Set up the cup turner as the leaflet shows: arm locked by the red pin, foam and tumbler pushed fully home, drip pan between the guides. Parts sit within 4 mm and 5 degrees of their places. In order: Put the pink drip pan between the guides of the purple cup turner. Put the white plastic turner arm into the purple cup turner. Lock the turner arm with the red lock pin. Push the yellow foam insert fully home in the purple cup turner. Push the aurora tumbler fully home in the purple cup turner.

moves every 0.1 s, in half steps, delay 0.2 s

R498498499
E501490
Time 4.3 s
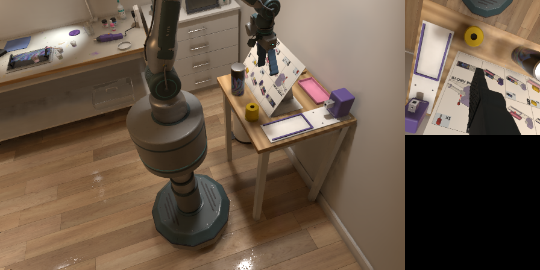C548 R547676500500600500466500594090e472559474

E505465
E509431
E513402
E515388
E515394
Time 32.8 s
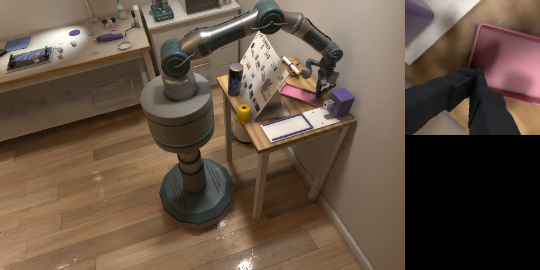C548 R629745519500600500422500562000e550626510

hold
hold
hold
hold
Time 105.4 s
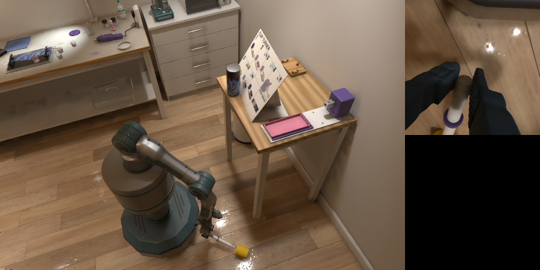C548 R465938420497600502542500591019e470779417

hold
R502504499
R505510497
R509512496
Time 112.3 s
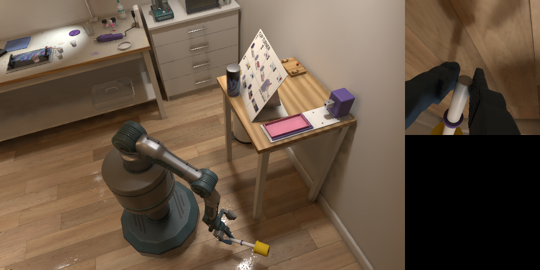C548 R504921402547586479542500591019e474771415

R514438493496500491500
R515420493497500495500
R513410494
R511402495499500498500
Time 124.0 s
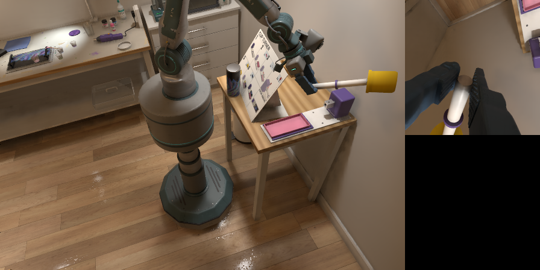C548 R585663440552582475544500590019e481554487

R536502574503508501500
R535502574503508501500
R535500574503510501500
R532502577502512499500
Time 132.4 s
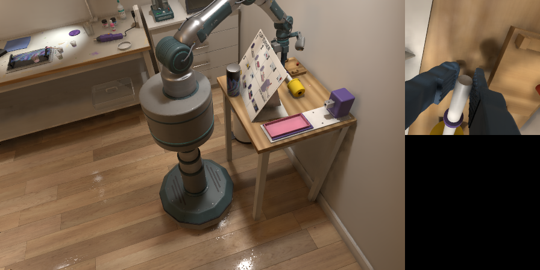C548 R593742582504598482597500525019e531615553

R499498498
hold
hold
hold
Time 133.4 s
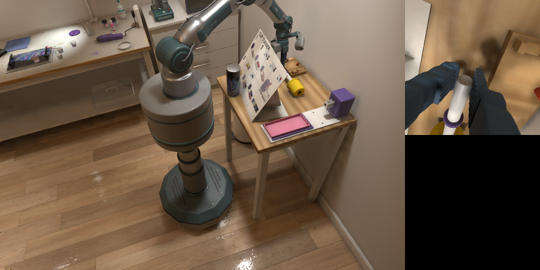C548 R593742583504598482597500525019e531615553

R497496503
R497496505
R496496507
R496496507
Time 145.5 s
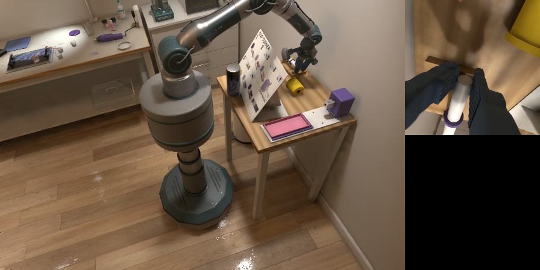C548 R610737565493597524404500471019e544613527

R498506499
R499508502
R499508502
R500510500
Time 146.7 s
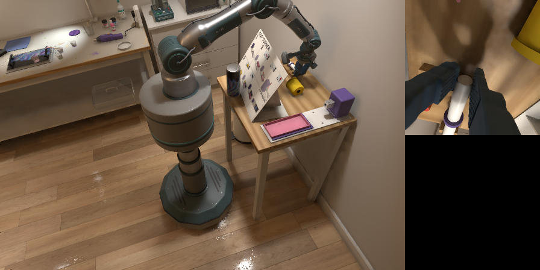C548 R610743565493597524404500471019e545618528

R499500498
R498500499
R498500501
hold
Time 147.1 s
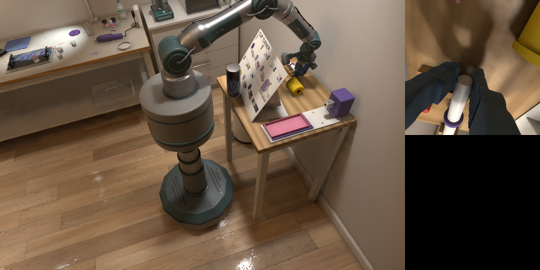C548 R610744565493597524404500471019e545619528

hold
hold
R499498498500500500515
R498498499500500500511
R498498499
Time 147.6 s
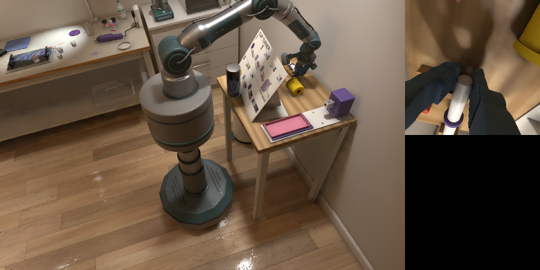C548 R610744565493597524404500471019e546619528

hold
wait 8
R496496499
R497494497
R495488494
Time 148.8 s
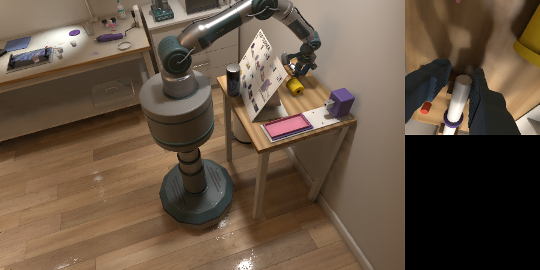C548 R610744565493597524404500471030e546619528

R496480493
R497466491
R498456493
R492460512494500498500
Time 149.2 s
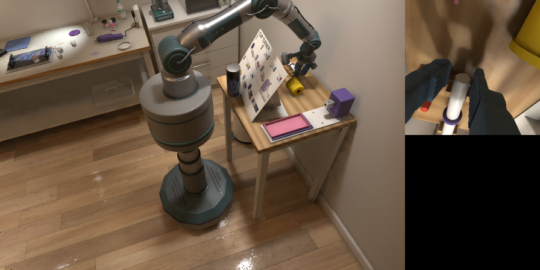C548 R610742564493597524404500471030e545617527

R487468536487500496500
R481476555483500495500
R481478563481500494500
R478486564483500495500
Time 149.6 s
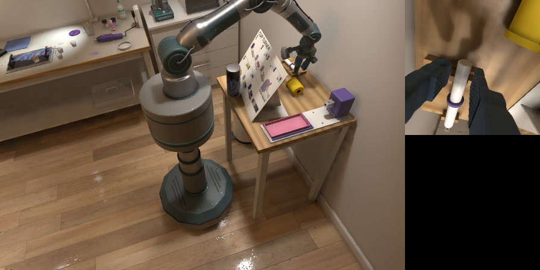C548 R609735567494598520404500471030e542612529

R476496564485498495500
R475506563489500497500
R476508564489500496500
R480508551490500497500
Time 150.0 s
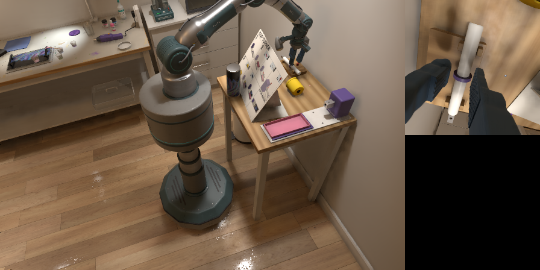C548 R605732580498600508404500471030e537611540

R485506535494500498500
R493502517498500499500
hold
hold
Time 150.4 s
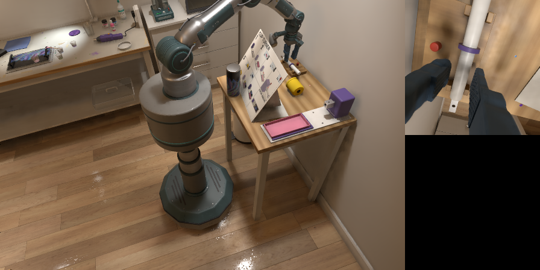C548 R601735591500600501404500471030e534616549

hold
hold
hold
R499496498
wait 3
R497500497
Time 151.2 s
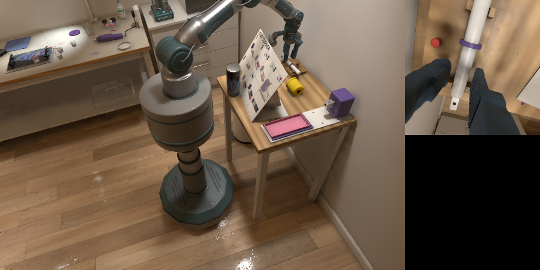C548 R601735592500600500404500471030e534616549

R499504498
R499508498
R501510498
R501508498
R500508500
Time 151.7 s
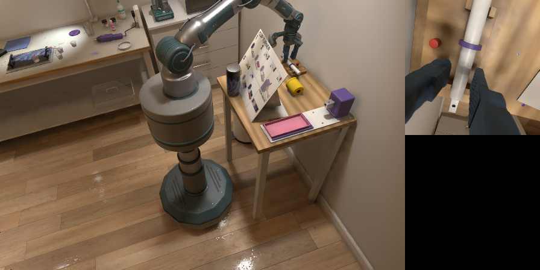C548 R601736592500600500404500471030e534617550

R498508499
R498510499
R499510498
R499510498
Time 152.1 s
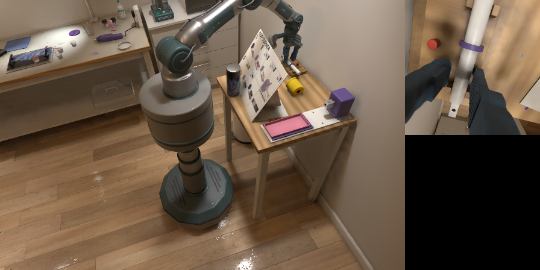C548 R601739592500600500404500471030e535619550

R499508498
R499508498
R501508498
R501508498
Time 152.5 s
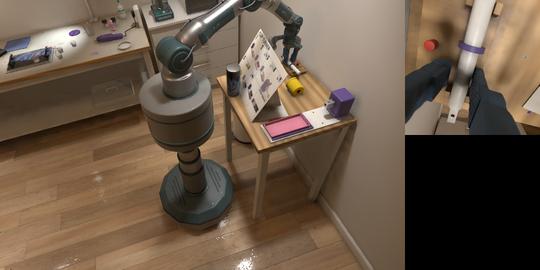C548 R601741592500600500404500471030e536621550

R500508500
R498506499
hold
hold
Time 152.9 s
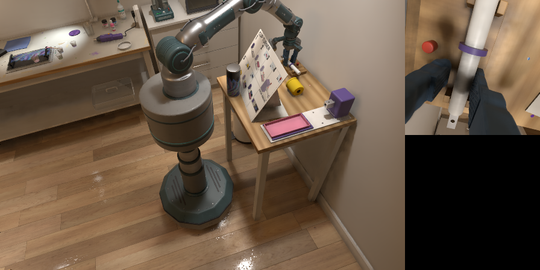C548 R602744593500600500404500471030e536623551

hold
R499498498500500500470
hold
hold
hold
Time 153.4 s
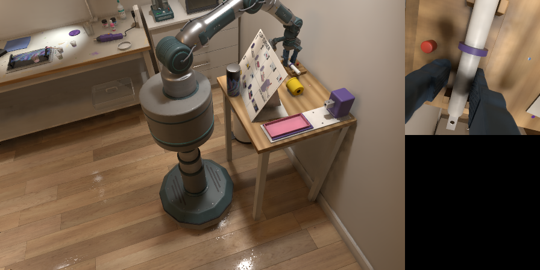C548 R602744593500600500404500471029e536623551

hold
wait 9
R499490498
R498482499
R498470499
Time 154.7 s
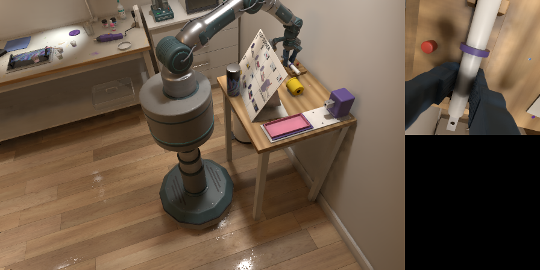C548 R602744593500600500404500471018e536623551

R497464497
R502454488
R507444475
R511432457
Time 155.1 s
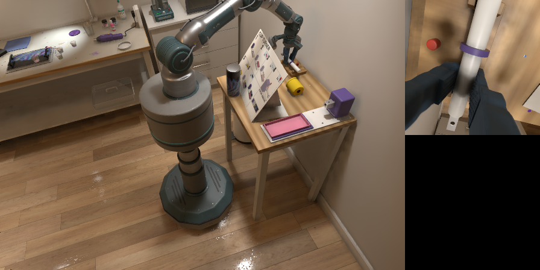C548 R601740593500600500404500471018e535620550

R515424444
R518424434500502500500
R520434429498504499500
R520452418498514499500
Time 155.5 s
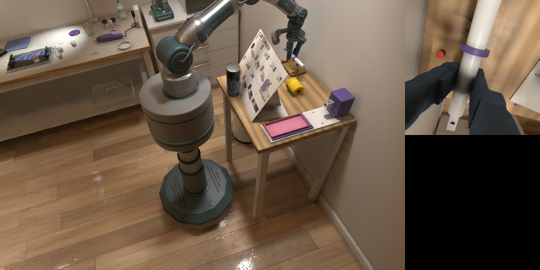C548 R604727585500600501404500471018e534610545

R519470406498524501500
R518480399500528500500
R514484399500528500500
R515484401500530500500
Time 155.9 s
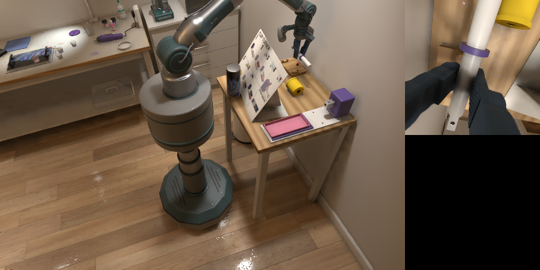C548 R608717569500600500402500480018e534601535

R515488403498530500500
R511490410498530500500
R505492420498530500500
R497496432498532500500
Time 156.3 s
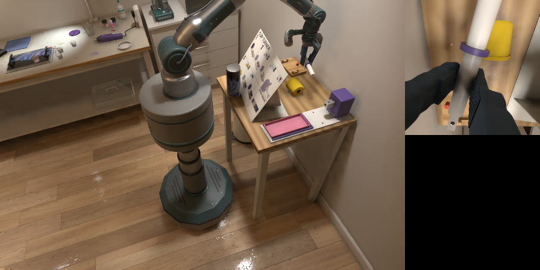C548 R612714548500600501400500502018e535597524

R492496439500534500500
R491498443500534500500
R491496442500534500500
R490498444498534501500
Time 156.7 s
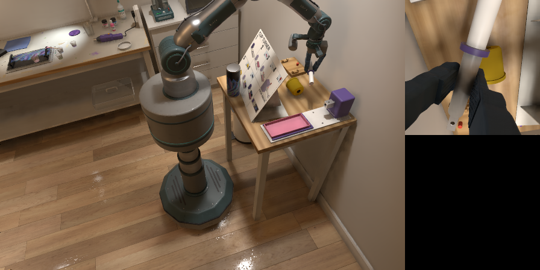C548 R612714533500600500403500525018e536594516

R489496446497534499500
R489496445497534499500
R492494445500534500500
R493496443500534500500
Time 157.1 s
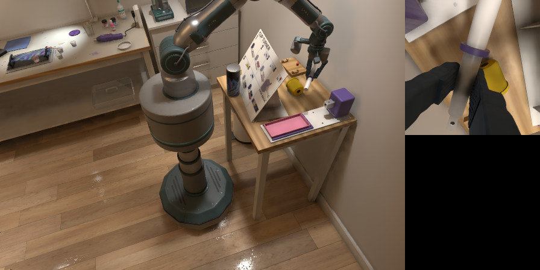C548 R611714521500600500412500548018e535592510

R490498443500534500500
R487500441500534500500
R483502436500534500500
R478506433499534499500
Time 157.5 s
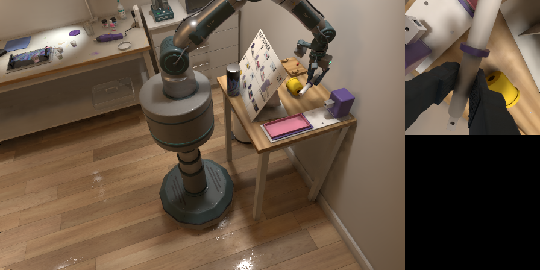C548 R610714509500600500427500569018e534590504

R470510432497534500500
R470512429497534500500
R469514429500534500500
R474518435500532500500
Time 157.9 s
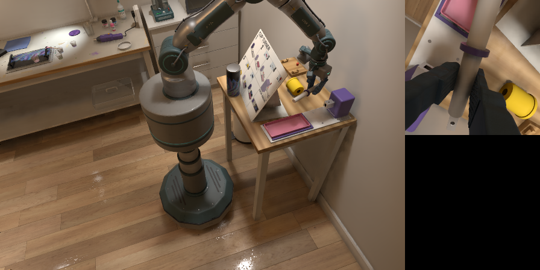C548 R606715495500600500447500585018e533588497

R479520446500528500500
R488530465498518499500
R497538484
R503544499
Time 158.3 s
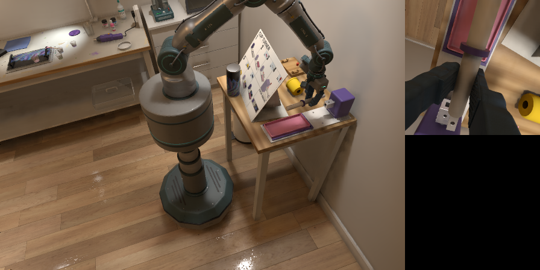C548 R601720481500600501468500595018e533588489

R503542503
R501534504500500500500
R499522502
R499508502
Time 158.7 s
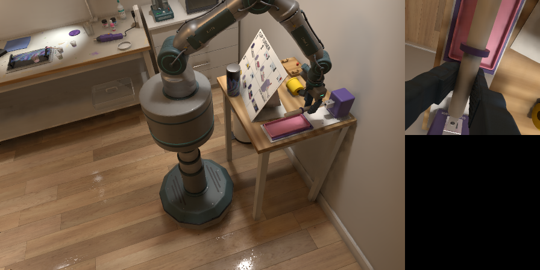C548 R601729479500600500471500596018e537594488

hold
hold
hold
hold
hold
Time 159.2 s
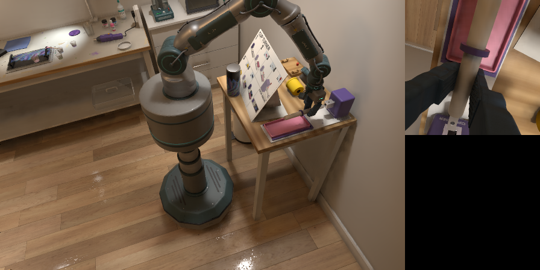C548 R601732479500600500471500596018e538596487

R497498503
hold
R497496503
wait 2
R501498504
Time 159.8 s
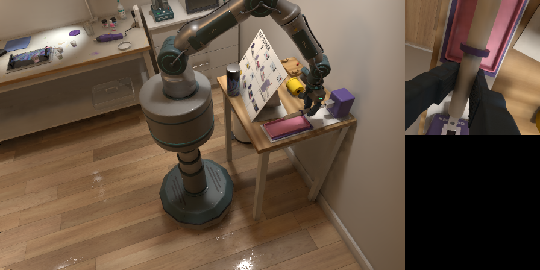C548 R601732480500600500471500596018e538596488

R506498508498502501500
R510496509
R508496507
R505496504
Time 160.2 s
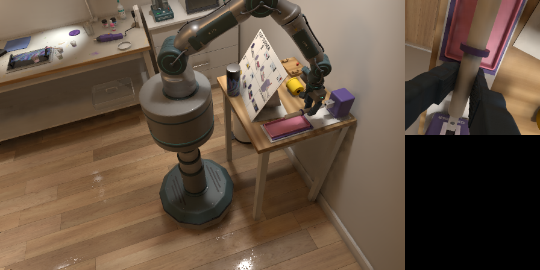C548 R603732481499600499472501596018e539597488

hold
R499496502
hold
hold
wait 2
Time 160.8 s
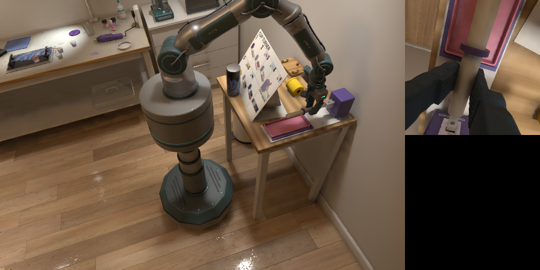C548 R604732481499600499472501596018e539598489

R499496502
hold
R499496502
R499498502
R501498502
R501498502
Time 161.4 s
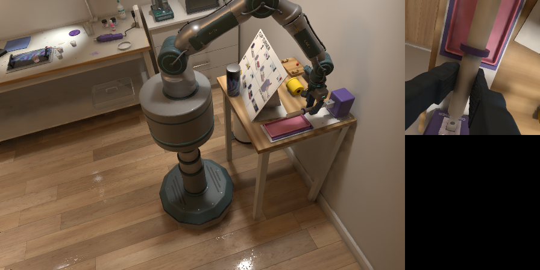C548 R604732482500600499472501596018e539598489

R501496502
R503496503
R505496504
R507496504
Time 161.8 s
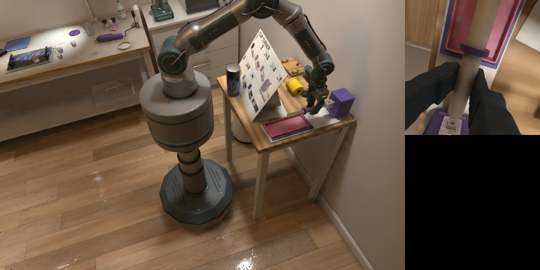C548 R605732482499600499472501596018e540598489

R507498504
R509498505
R509498505499500498500
R509496505
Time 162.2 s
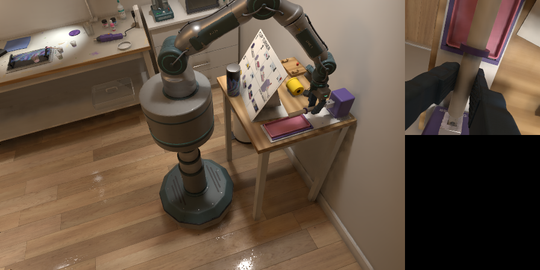C548 R607732482499600499472501596018e540600490

R509496505
R509496505
R505498504
R503498503
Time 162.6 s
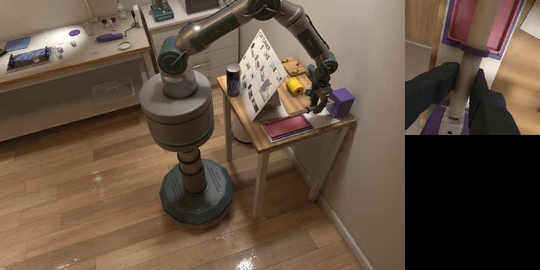C548 R610732483500600498472502596018e541601490

R504496501
hold
R499496502
R499496502500500500500
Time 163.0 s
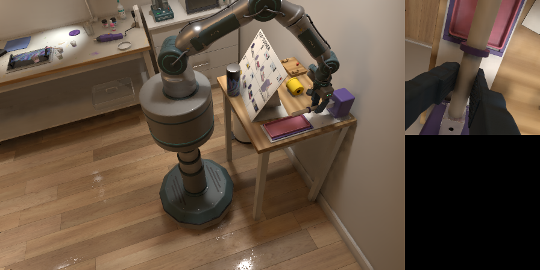C548 R611732484500600498472502596018e542602491

R501496503
hold
R501498502
R503498503
hold
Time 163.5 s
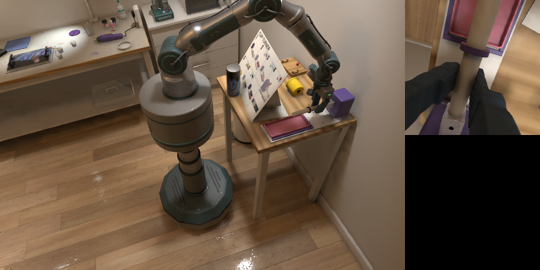C548 R611732484500600499472501596018e542602491

R498498501
R498496501
hold
hold
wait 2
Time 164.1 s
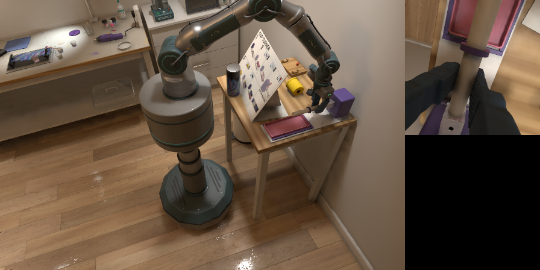C548 R611732484500600499472501596018e542602491

R498496501500500500514
R498496501500500500509
hold
hold
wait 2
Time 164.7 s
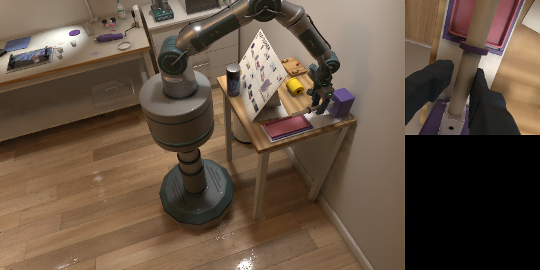C548 R611732484500600499472501596027e542602491

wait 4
R497496503
R496492505
R496482507
R496470507
R496460505
R495450503
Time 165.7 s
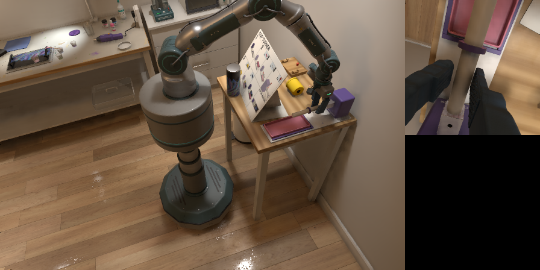C548 R611731484500600499472501596027e541601491

R494442505
R495436509
R494442513
R493454515
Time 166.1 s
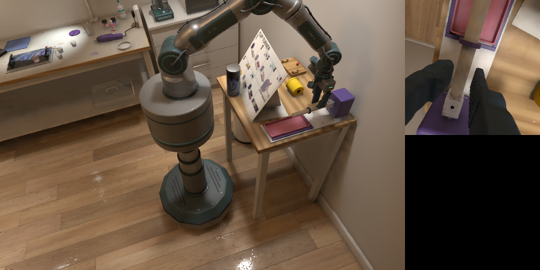C548 R611722485500600499472501596027e538595492

R495472511
hold
hold
hold
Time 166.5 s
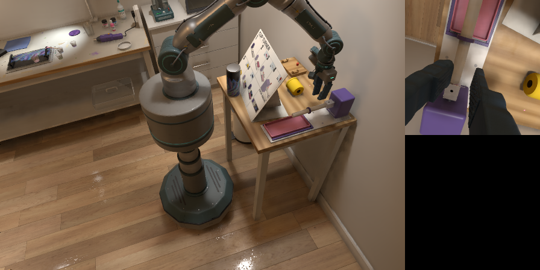C548 R610712488500600499472501596027e534590493

E502499
E516492
E543479
E576462
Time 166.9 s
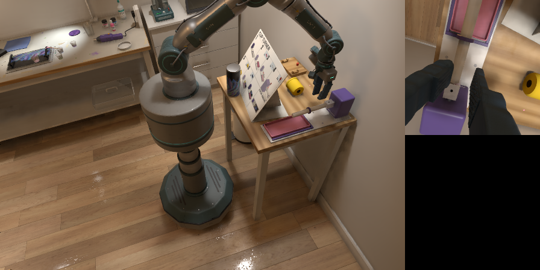C548 R610712488500600499472501596027e534590493

E609446
E633434
E647428
E647428
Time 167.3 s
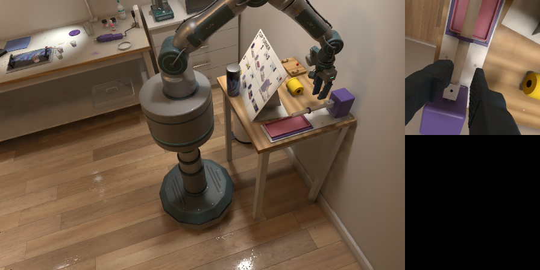C548 R610712488500600499472501596027e534590493

E635434
E611445
E578461
hold
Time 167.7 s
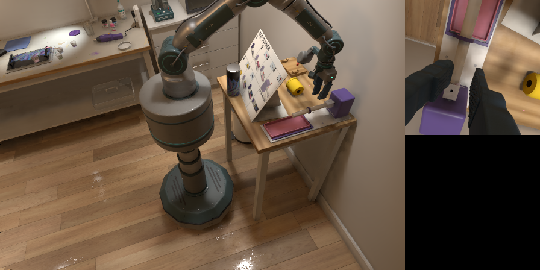C548 R610712488500600499472501596027e534590493

hold
hold
hold
hold
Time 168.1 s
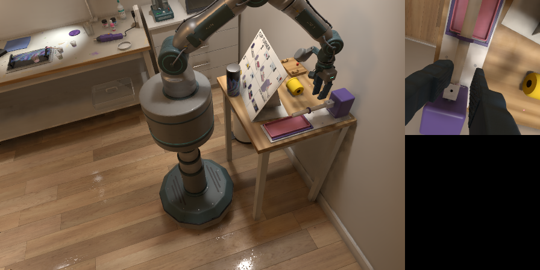C548 R610712488500600499472501596027e534590493

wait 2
R500494523
R501492548
R500490579501500498500
R501490598
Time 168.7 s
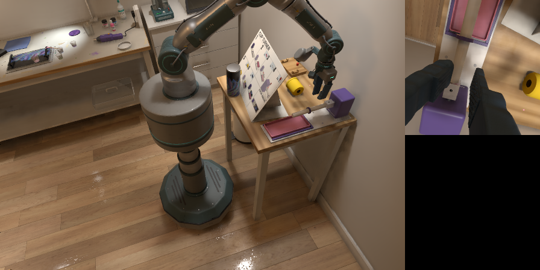C548 R610712489500600499472501596027e534590494

R503490607503498497500
R507492608
R504492606
R501492607502500499500
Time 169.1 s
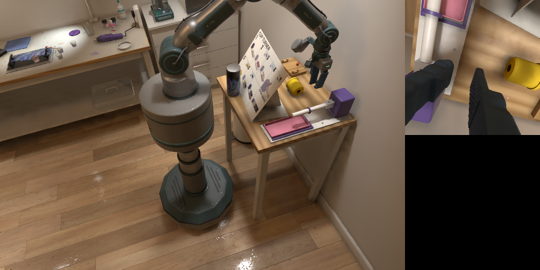C548 R611711508501600499471501596027e534589503

R500492606503500497500
R502492605
R504498604
R504504604
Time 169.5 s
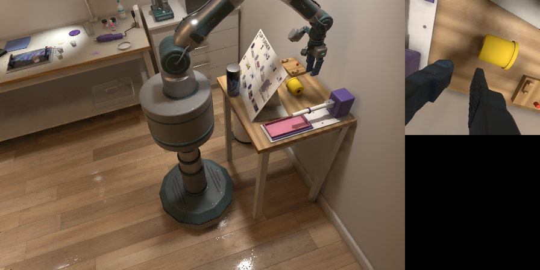C548 R612710530502600500471501596027e533591514

R504512604
R504518604
R504520604
R505520602
